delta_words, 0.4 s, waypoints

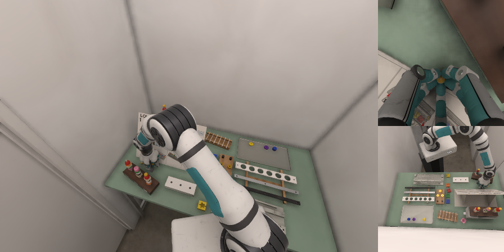R -221 849 497, 3 100 8, -82 -2 57, 12, tips 0 -14 146, 14 -4 146, 8 11 146, -8 11 146, -14 -5 146. Base. Camera 877, 0 72 70, 100 0 0

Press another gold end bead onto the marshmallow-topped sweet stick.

R up 8 close 12t500507497i490503494m494492495r506492495l509503495 B500500500
